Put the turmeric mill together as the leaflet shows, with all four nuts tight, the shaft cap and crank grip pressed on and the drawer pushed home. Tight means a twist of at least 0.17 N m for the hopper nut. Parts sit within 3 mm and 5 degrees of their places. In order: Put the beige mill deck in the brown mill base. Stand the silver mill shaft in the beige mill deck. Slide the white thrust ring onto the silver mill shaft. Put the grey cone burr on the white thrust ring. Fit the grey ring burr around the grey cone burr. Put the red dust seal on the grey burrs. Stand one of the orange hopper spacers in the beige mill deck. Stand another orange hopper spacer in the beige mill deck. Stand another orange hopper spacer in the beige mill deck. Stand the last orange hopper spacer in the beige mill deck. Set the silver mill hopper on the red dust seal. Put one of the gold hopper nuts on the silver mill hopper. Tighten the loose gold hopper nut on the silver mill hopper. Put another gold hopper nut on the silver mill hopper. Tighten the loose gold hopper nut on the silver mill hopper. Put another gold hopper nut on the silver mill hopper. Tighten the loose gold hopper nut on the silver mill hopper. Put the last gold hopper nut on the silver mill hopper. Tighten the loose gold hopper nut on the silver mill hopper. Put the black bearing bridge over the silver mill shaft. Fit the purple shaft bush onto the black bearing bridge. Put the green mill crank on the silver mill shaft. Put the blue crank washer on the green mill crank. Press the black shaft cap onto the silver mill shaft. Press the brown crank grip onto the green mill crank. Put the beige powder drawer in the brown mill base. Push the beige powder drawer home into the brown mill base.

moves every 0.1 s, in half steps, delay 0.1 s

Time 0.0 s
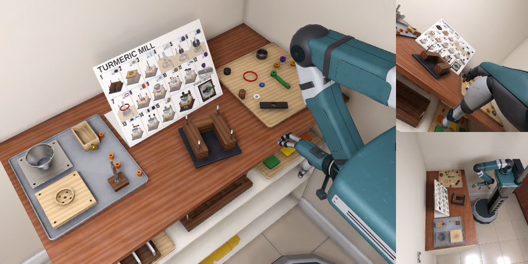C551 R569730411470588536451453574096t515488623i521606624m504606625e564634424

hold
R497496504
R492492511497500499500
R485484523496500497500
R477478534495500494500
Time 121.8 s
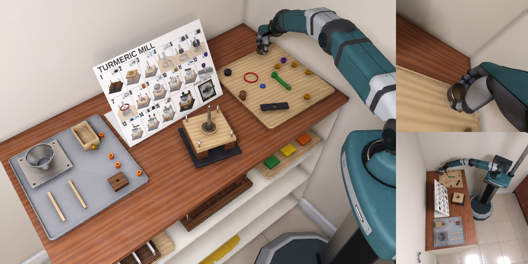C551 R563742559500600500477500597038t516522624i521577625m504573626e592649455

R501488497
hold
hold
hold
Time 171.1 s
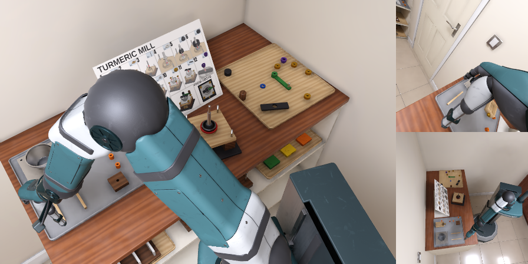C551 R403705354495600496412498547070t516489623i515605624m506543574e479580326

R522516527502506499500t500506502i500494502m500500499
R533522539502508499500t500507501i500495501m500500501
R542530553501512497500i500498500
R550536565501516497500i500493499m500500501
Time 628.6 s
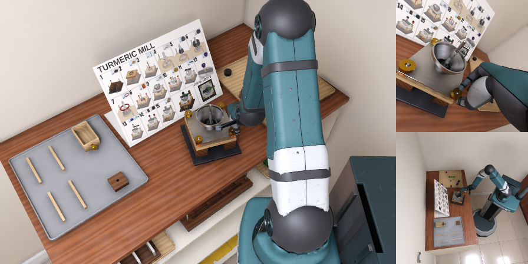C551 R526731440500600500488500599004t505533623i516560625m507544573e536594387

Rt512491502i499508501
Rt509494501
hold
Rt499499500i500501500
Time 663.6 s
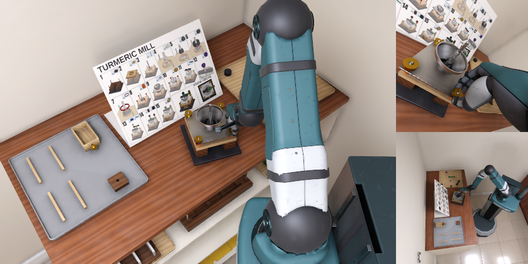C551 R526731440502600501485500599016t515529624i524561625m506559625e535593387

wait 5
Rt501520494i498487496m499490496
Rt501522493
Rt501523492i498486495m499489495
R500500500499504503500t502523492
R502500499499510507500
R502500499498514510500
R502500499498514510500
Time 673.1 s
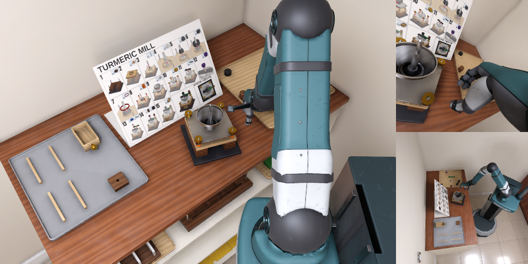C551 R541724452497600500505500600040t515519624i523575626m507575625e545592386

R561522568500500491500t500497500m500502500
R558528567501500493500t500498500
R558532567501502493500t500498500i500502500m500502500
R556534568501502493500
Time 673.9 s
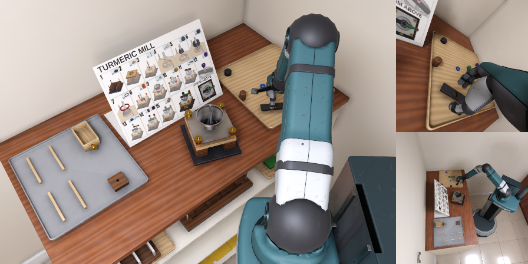C551 R564737480507600499506500600047t515515624i524578626m507578625e555614400

R520528523
R514522515502502499500
R509514509
hold
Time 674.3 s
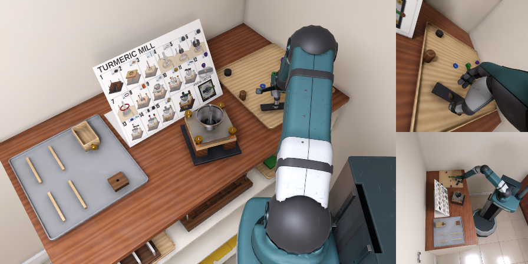C551 R568743485507600499507500600047t515515624i524578626m507578625e557621403

R500500500
hold
hold
R500502500t500501500i500499500
R500506500
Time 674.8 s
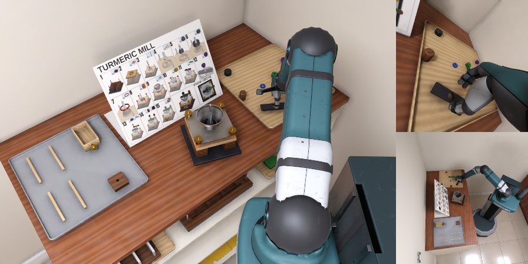C551 R568743485507600500507500600047t515515624i524578626m507578625e557621403

R499510498
R499512498
R500512500t500502500i500498500m500499500
R500510500t501506499i500496499m500497499
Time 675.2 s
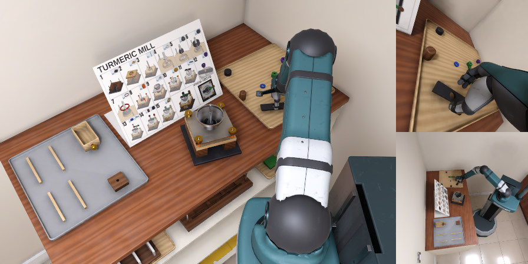C551 R568745485507600500507500600046t515516624i523577626m507578625e557623403

R500510500t500502500i500498500m500499500
R499510498t500499500i500501500
R501512497t500498500i500501500m500500501
R502512499t500499500
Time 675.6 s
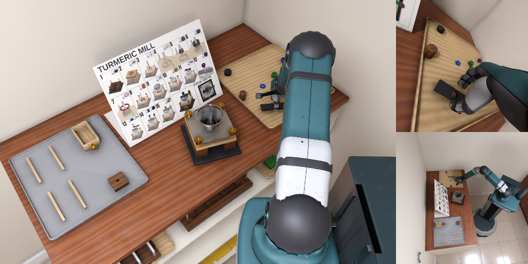C551 R568748485507600500507500600043t515518624i523576626m507577625e557624404

R500512500
R500512500
R500510500
R500508500
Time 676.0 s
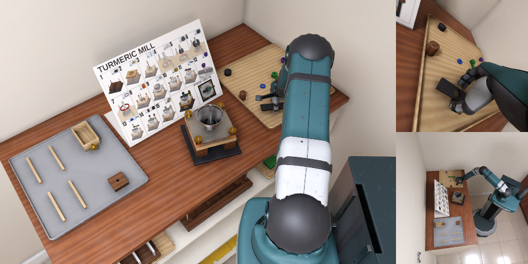C551 R568750485507600500507500600043t515518624i523575625m507576626e557626404

hold
hold
hold
Rt500504500i500496500m500494499
hold
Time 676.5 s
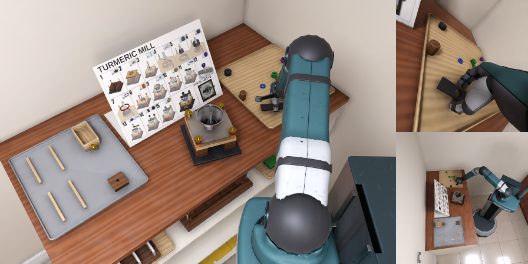C551 R568751485507600500507500600041t515518624i523575625m507575626e557627405

Ri500496500m500494499
Rt500504500i500496500m500495500
Ri500496500m500496500
Rt500503500i500496500m500496500
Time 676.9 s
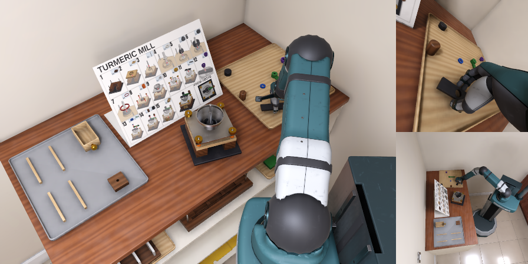C551 R568751485507600500507500600030t515523624i523569625m507568625e557627405

Rt500503500i500496500m500495500
Rt499500500i500496500m499500500
Rt500499500i500496500m500501500
Ri500495500
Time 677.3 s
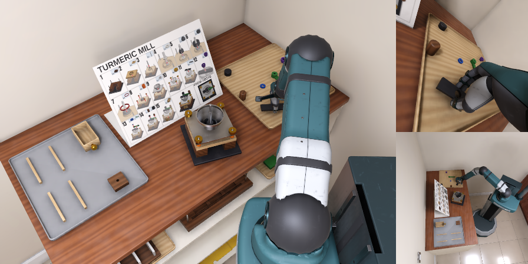C551 R568751485507600500507500600028t515523624i523564625m506567625e557627405

Ri500495500
Rt500502500i500499500m500499500
Rt500507499i500499499m500497499
Rt501511498i500498498m499495498
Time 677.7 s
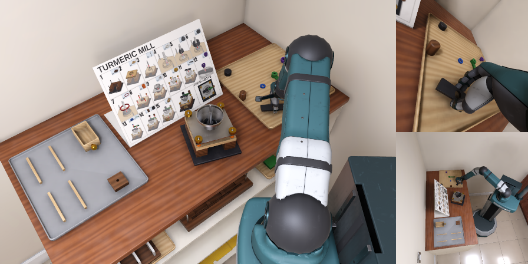C551 R568751485507600500507500600027t515523624i524563626m507567625e557627405

hold
Ri499495499
Rm500496499
R500498500
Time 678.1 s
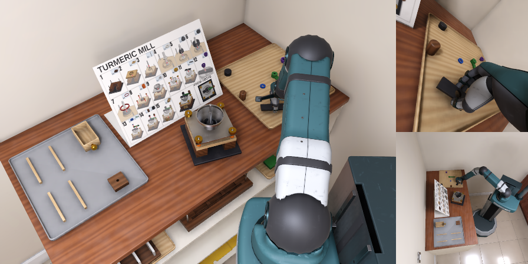C551 R568751485507600500507500600024t515525624i524563625m506566625e557627405

R500490500
R499480498
R497468499
R495456498
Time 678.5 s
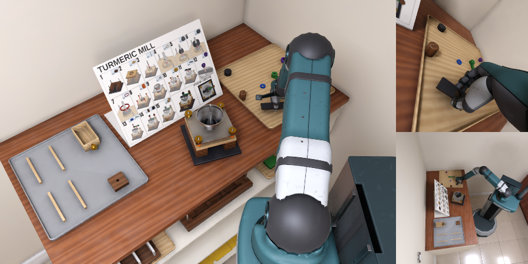C551 R568747485507600500507500600024t515525624i524563625m506565625e557624404

R490444494498498501500
R483434488
R475426486500496500500
R470422484500496500500
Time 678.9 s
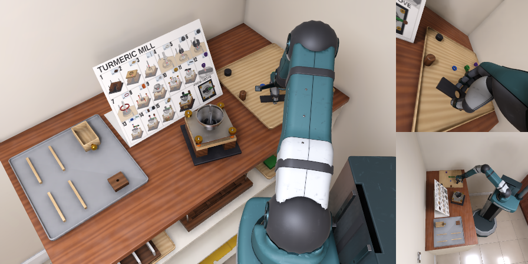C551 R565734482507600500506500600024t515525624i524563625m506565625e555612399

R464422482500496500500
R458428478498494501500
R451436473498492501500
R445444469498490501500
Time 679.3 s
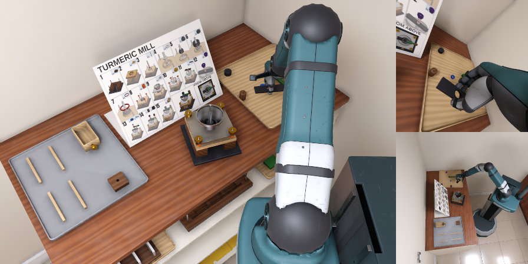C551 R556718478507600500501500600024t515525624i524563625m506565625e550599391

R436454465500490500500
R432462462500488500500
R429466459498488501500
R427468460498488501500
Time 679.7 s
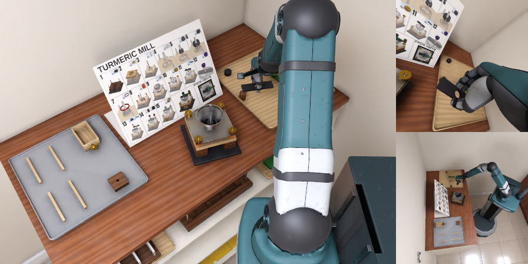C551 R542709470507600501493500600024t515525624i524563625m506565625e544590384

R424472459498486501500
R424478459500486500500
R423484458500484500500
R425490457498484501500
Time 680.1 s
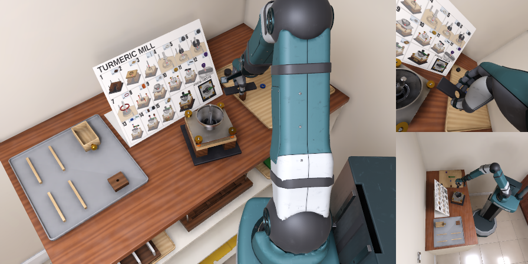C551 R527704461507600502482499598024t515525624i524563625m506565625e538584377

R430498461498486501500t499508498
R436502465498488501500
R445504469500488500500
R453504472500490500500
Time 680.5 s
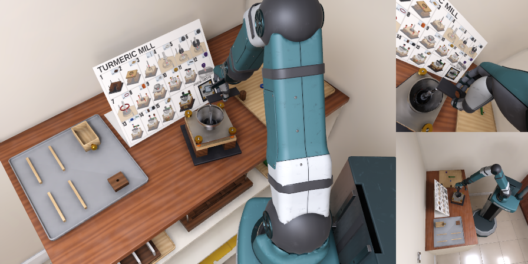C551 R514704454506600502472500596024t514525624i524563625m506565625e533582373

R460504477500492500500
R470502484500494500500
R479502490500496500500
R486500494
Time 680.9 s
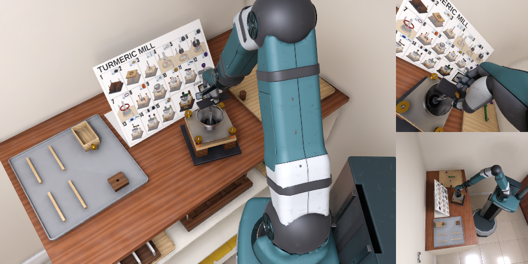C551 R508705450506600502467500594024t514525624i524563625m506565625e531581372

Rt501508498
R496500497500500500500
R499500498
hold
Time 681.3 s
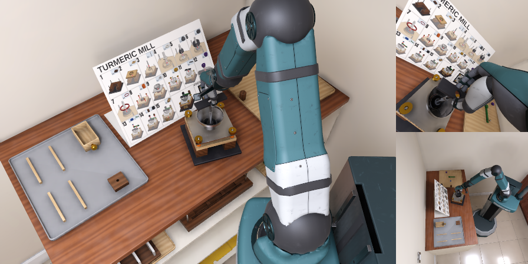C551 R507705449506600502467500594024t515525624i524563625m506565625e530581372

R500500500
R500504500
R498508501
R498510501
R498510501
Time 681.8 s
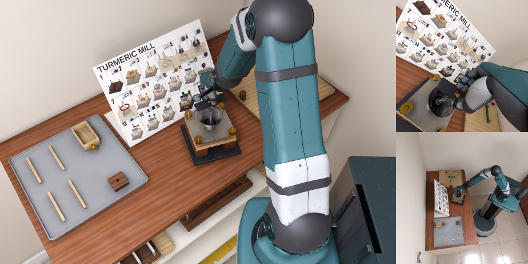C551 R507707449506600502467500594024t515525624i524563625m506565625e530582373

R500512500500500500500
R500512500
R500512500
R500510500
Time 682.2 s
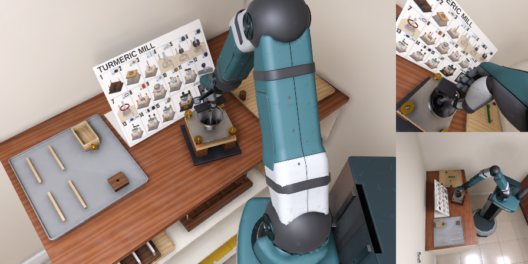C551 R507709450506600502467500594024t515525624i524563625m506565625e529583375

R500510500
R502510499t502508499i499495498
R502512499
R499512498
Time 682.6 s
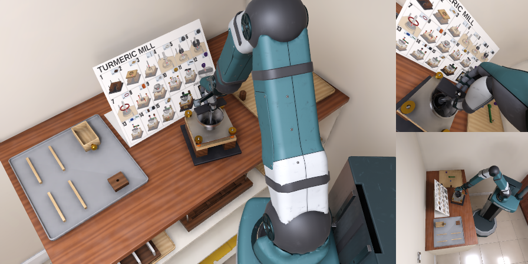C551 R507712449506600502467500594024t515524624i523562625m506565625e529585377

R499510498
R500510500
R500510500
R500512500
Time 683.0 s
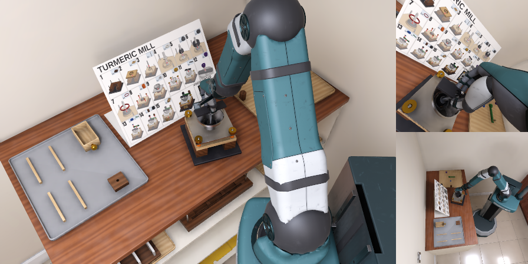C551 R507714449506600502467500594024t516524624i523562625m506565625e529586378

R500512500
R500512500
R500510500
R499510498
